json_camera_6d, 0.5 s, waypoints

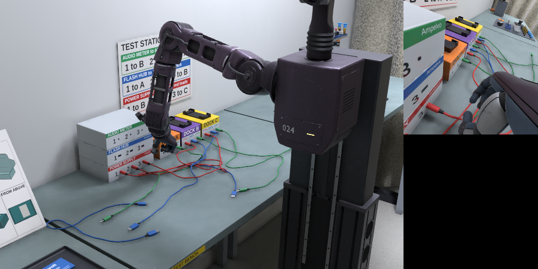R -149 64 1776, -36 78 50, 65 -17 74, 7, tips 14 25 90, 15 54 92, 5 37 62, -8 34 56, -18 33 50. Base. Camera 1642, 1 -93 -37
{"arm": {"position": [-0.149, 0.064, 1.776], "rotation": [-0.666, -0.595, 0.450, 0.653, -0.173, 0.738], "gripper": 0.007, "thumb": [0.014, 0.025, 0.090], "index": [0.015, 0.054, 0.092], "middle": [0.005, 0.037, 0.062], "ring": [-0.008, 0.034, 0.056], "little": [-0.018, 0.033, 0.050]}, "base": [0.000, 0.000, 0.000]}

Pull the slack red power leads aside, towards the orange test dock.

{"arm": {"position": [-0.144, 0.065, 1.781], "rotation": [-0.790, -0.542, 0.286, 0.471, -0.238, 0.849], "gripper": 0.007, "thumb": [0.015, 0.026, 0.090], "index": [0.015, 0.054, 0.091], "middle": [0.005, 0.037, 0.063], "ring": [-0.008, 0.034, 0.055], "little": [-0.018, 0.033, 0.050]}, "base": [0.000, 0.000, 0.000]}
